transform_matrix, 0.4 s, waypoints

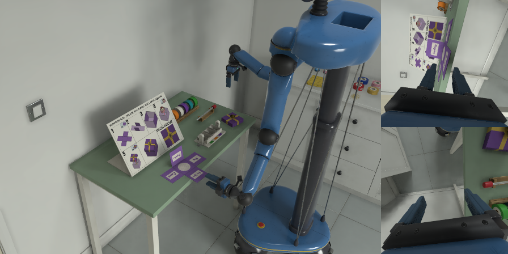R 571 -276 143, 0 0 -100, 0 100 0, 94. L 278 487 13, 98 -15 -10, -10 -2 -99, 40. Base. Camera -446 1758 1356, 45 -68 -57, -83 -56 1
right matrix: -1.000 0.000 0.000 0.571 0.000 1.000 0.000 -0.276 0.000 0.000 -1.000 0.143; gripper: 0.094
left matrix: -0.148 -0.102 0.984 0.278 -0.988 -0.018 -0.151 0.487 0.033 -0.995 -0.098 0.013; gripper: 0.040
base: 0.000 0.000 0.000

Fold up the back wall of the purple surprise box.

right matrix: -1.000 0.000 0.000 0.571 0.000 1.000 0.000 -0.276 0.000 0.000 -1.000 0.142
left matrix: -0.150 -0.013 0.989 0.300 -0.989 0.006 -0.150 0.484 -0.004 -1.000 -0.013 0.001; gripper: 0.032
